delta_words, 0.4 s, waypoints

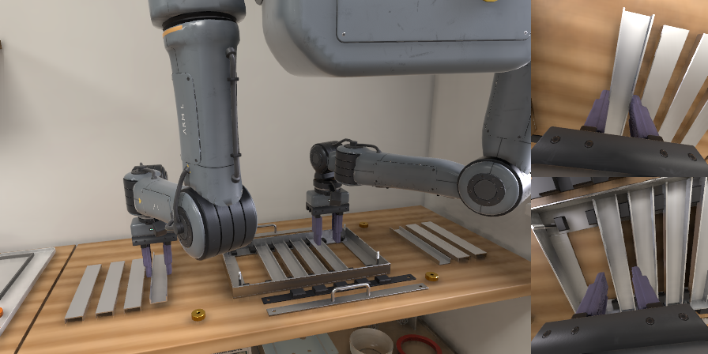R 144 400 897, 0 100 0, -97 0 -23, 40. L -256 424 801, 0 100 0, -97 0 -24, 33. Base. Camera 458, -1 26 97, 100 3 0

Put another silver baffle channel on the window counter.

R left 1 down 1 tipaway 0 L down 2 tipaway 0 close 9 B500500500
